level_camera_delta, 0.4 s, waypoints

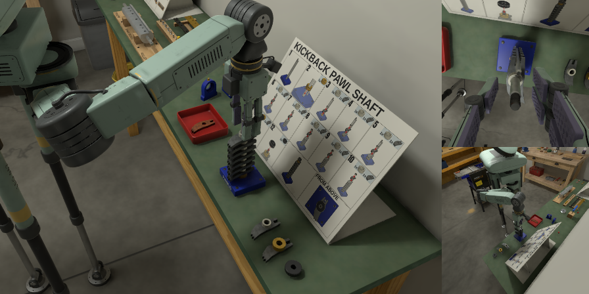R 50 579 721, 0 100 0, 54 0 -84, 44. Base. Camera 761, 0 67 74, 100 0 0

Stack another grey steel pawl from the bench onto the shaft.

R504439486 B500500500
